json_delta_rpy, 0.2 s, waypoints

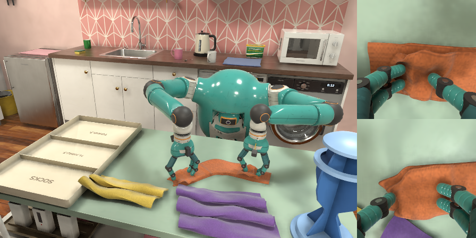R 641 -112 822, -2 1 -100, -72 70 2, 57, tips 0 -38 145, 12 36 146, -12 36 146. L 538 140 820, 0 0 -100, -12 -99 0, 31, tips 0 25 145, 12 -23 146, -12 -23 146. Base. Camera 1424 94 1408, -88 -25 -41, -28 96 1

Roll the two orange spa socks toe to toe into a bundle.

{"right": {"position": {"x": 0.1, "y": 0.1, "z": -0.1}, "thumb": {"thumb_x": 0.0, "thumb_y": -0.9, "thumb_z": 0.3}, "index": {"index_x": 0.0, "index_y": -0.3, "index_z": 0.1}, "middle": {"middle_x": 0.0, "middle_y": -0.3, "middle_z": 0.1}}, "left": {"position": {"x": 0.9, "y": 3.5, "z": -1.0}, "grip": 0.35, "thumb": {"thumb_x": 0.0, "thumb_y": 7.0, "thumb_z": 0.0}, "index": {"index_x": 0.0, "index_y": -7.0, "index_z": 0.1}, "middle": {"middle_x": 0.0, "middle_y": -5.0, "middle_z": 0.0}}}
